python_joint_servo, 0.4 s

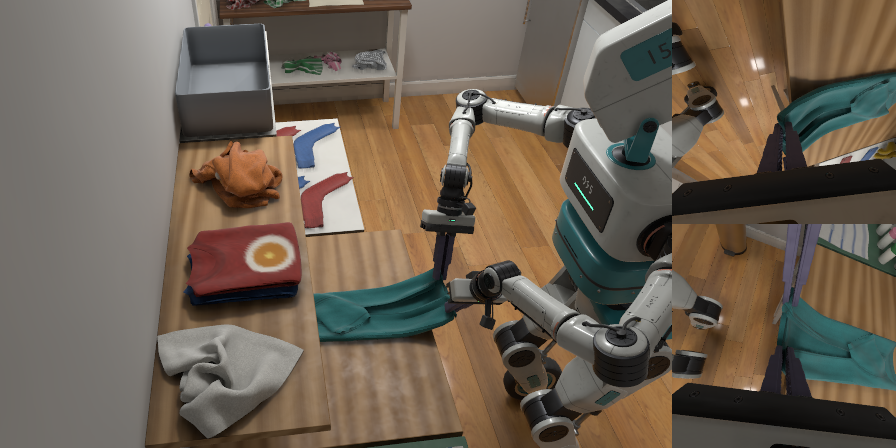R joints 79 47 -91 116 -101 55 -24, 437 -60 845, 17 46 -87, 98 1 20, 8. L joints 92 44 -107 117 -99 46 -17, 434 52 845, 18 -46 -87, 98 2 20, 7. Torso joints 319. Base. Camera 847 1022 2006, -9 -75 -66, -99 12 0
right.servo_j([1.379, 0.817, -1.593, 2.028, -1.758, 0.968, -0.414])
right.gripper.move(0.008)
left.servo_j([1.605, 0.772, -1.866, 2.044, -1.732, 0.798, -0.292])
left.gripper.move(0.007)
torso.move(0.319)
base.move(0.000, 0.000, 0.000)

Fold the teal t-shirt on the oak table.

right.servo_j([1.373, 0.869, -1.588, 2.189, -1.810, 1.005, -0.291])
right.gripper.move(0.007)
left.servo_j([1.611, 0.818, -1.864, 2.205, -1.822, 0.837, -0.145])
left.gripper.move(0.008)
